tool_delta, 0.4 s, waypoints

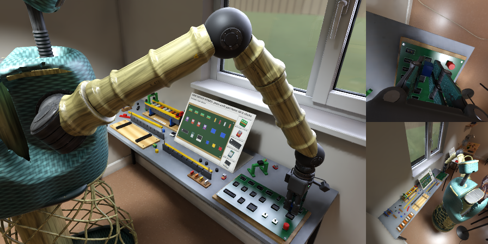R 399 699 659, -2 100 2, -72 0 -70, 21. Base. Camera 1515, 0 47 88, 100 1 0

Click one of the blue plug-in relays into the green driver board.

R499500511500500500479 B500500500
